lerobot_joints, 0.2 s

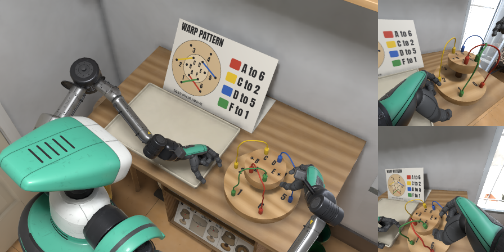R joints 74 75 -33 85 -65 78 -163, 549 -351 245, -11 66 -74, 99 14 -3, 21, tips 15 21 125, 15 72 126, 6 44 74, -10 40 66, -21 39 60. L joints 120 26 -105 124 43 -57 134, 463 -121 110, 5 -62 -79, -100 -6 -3, 43, tips 15 -7 125, 15 -87 125, 6 -44 74, -10 -40 66, -21 -40 59. Torso joints 156. Base. Camera -52 -639 1356, 38 45 -80, 72 -69 -5
{"right_j1.pos": 74.0, "right_j2.pos": 74.5, "right_j3.pos": -32.8, "right_j4.pos": 85.4, "right_j5.pos": -65.1, "right_j6.pos": 77.6, "right_j7.pos": -163.5, "right_grip.pos": 22, "right_thumb_x.pos": 15.3, "right_thumb_y.pos": 21.5, "right_thumb_z.pos": 124.6, "right_index_x.pos": 15.3, "right_index_y.pos": 71.8, "right_index_z.pos": 125.7, "right_middle_x.pos": 6.4, "right_middle_y.pos": 43.5, "right_middle_z.pos": 74.1, "right_ring_x.pos": -10.3, "right_ring_y.pos": 39.9, "right_ring_z.pos": 66.0, "right_little_x.pos": -21.5, "right_little_y.pos": 38.8, "right_little_z.pos": 59.8, "left_j1.pos": 119.6, "left_j2.pos": 26.3, "left_j3.pos": -105.4, "left_j4.pos": 124.0, "left_j5.pos": 43.0, "left_j6.pos": -57.1, "left_j7.pos": 134.3, "left_grip.pos": 45, "left_thumb_x.pos": 14.7, "left_thumb_y.pos": -7.1, "left_thumb_z.pos": 124.6, "left_index_x.pos": 15.0, "left_index_y.pos": -87.0, "left_index_z.pos": 125.4, "left_middle_x.pos": 6.5, "left_middle_y.pos": -44.0, "left_middle_z.pos": 74.4, "left_ring_x.pos": -10.3, "left_ring_y.pos": -40.4, "left_ring_z.pos": 65.8, "left_little_x.pos": -21.4, "left_little_y.pos": -39.6, "left_little_z.pos": 59.0, "t1.pos": 155.8, "forward.pos": 0.0, "left.pos": 0.0, "turn_left.pos": 0.0}

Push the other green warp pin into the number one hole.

{"right_j1.pos": 74.8, "right_j2.pos": 75.6, "right_j3.pos": -31.9, "right_j4.pos": 83.1, "right_j5.pos": -63.9, "right_j6.pos": 80.3, "right_j7.pos": -165.3, "right_grip.pos": 27, "right_thumb_x.pos": 15.3, "right_thumb_y.pos": 17.2, "right_thumb_z.pos": 124.6, "right_index_x.pos": 15.2, "right_index_y.pos": 76.2, "right_index_z.pos": 125.7, "right_middle_x.pos": 6.3, "right_middle_y.pos": 43.9, "right_middle_z.pos": 73.7, "right_ring_x.pos": -10.4, "right_ring_y.pos": 40.6, "right_ring_z.pos": 65.2, "right_little_x.pos": -21.3, "right_little_y.pos": 38.8, "right_little_z.pos": 59.8, "left_j1.pos": 121.8, "left_j2.pos": 29.7, "left_j3.pos": -105.8, "left_j4.pos": 127.6, "left_j5.pos": 44.1, "left_j6.pos": -56.9, "left_j7.pos": 134.2, "left_grip.pos": 52, "left_thumb_x.pos": 14.7, "left_thumb_y.pos": -1.2, "left_thumb_z.pos": 124.6, "left_index_x.pos": 15.0, "left_index_y.pos": -92.4, "left_index_z.pos": 125.4, "left_middle_x.pos": 6.1, "left_middle_y.pos": -44.0, "left_middle_z.pos": 73.9, "left_ring_x.pos": -10.3, "left_ring_y.pos": -40.4, "left_ring_z.pos": 65.9, "left_little_x.pos": -21.3, "left_little_y.pos": -39.6, "left_little_z.pos": 59.1, "t1.pos": 154.7, "forward.pos": -0.1, "left.pos": 0.0, "turn_left.pos": 0.0}
